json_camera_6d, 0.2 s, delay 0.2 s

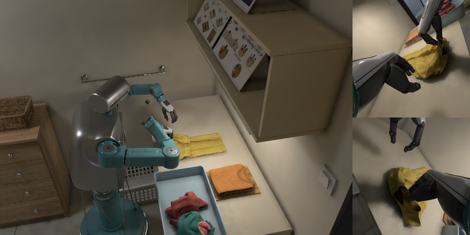R -58 148 1974, 3 80 60, 82 -36 44, 0, tips 14 42 126, 19 50 125, 5 49 126. L -39 17 2085, 14 84 52, -76 -25 60, 34, tips 15 -23 125, 21 -71 125, 4 -71 125. Base. Camera 1378, -3 -80 -60
{"right": {"position": [-0.058, 0.148, 1.974], "rotation": [-0.567, -0.478, 0.671, 0.823, -0.359, 0.440], "gripper": 0.000, "thumb": [0.014, 0.042, 0.126], "index": [0.019, 0.050, 0.125], "middle": [0.005, 0.049, 0.126]}, "left": {"position": [-0.039, 0.017, 2.085], "rotation": [-0.638, 0.478, -0.604, -0.757, -0.247, 0.605], "gripper": 0.034, "thumb": [0.015, -0.023, 0.125], "index": [0.021, -0.071, 0.125], "middle": [0.004, -0.071, 0.125]}, "base": [0.000, 0.000, 0.000]}

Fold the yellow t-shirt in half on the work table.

{"right": {"position": [-0.089, 0.159, 1.978], "rotation": [-0.579, -0.471, 0.665, 0.814, -0.367, 0.449], "gripper": 0.000, "thumb": [0.017, 0.063, 0.118], "index": [0.020, 0.036, 0.120], "middle": [0.005, 0.042, 0.123]}, "left": {"position": [-0.039, 0.017, 2.085], "rotation": [-0.638, 0.478, -0.604, -0.757, -0.247, 0.605], "gripper": 0.033, "thumb": [0.015, -0.022, 0.125], "index": [0.021, -0.072, 0.125], "middle": [0.004, -0.071, 0.125]}, "base": [0.000, 0.000, 0.000]}
